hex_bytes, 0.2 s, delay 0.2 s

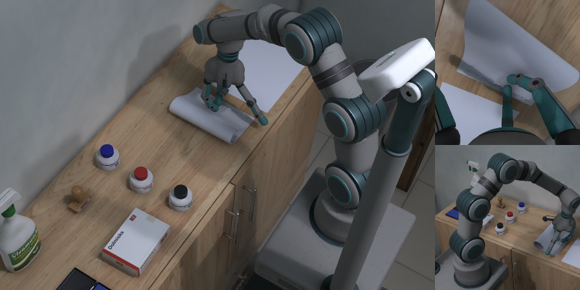R 63 1612 1377, -10 98 -15, -84 0 53, 99, tips 0 -149 148, 8 4 178, -17 10 177. Camera 2431, 3 79 61, 100 -4 0

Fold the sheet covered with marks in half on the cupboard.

7FF7FB7EA7FE8B98027398008008007F27FE7F8800800800
